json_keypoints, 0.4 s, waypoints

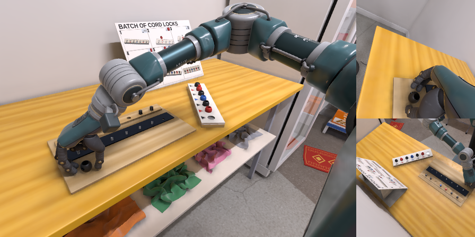R 506 160 25, 0 0 -100, 57 82 0, 36, tips 15 21 124, 23 72 126, 6 72 125, -10 40 66, -21 39 60. Base. Camera 138 249 367, 57 -62 -53, -71 -70 4
{"arm": {"points": [506.5, 160.2, 145.0, 490.6, 137.5, 25.0, 522.3, 183.5, 25.1], "thumb": [14.8, 21.2, 124.5], "index": [23.3, 71.6, 125.8], "middle": [6.3, 72.4, 125.3], "ring": [-9.5, 40.4, 66.3], "little": [-21.2, 38.9, 59.5]}, "base": [0.0, 0.0, 0.000]}

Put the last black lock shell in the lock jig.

{"arm": {"points": [506.4, 159.6, 145.4, 494.0, 141.9, 25.4, 518.7, 177.9, 25.4], "thumb": [14.8, 27.2, 124.5], "index": [23.3, 64.6, 125.8], "middle": [6.3, 67.4, 125.3], "ring": [-9.5, 40.4, 66.4], "little": [-21.0, 38.9, 59.5]}, "base": [0.1, 0.0, 0.000]}
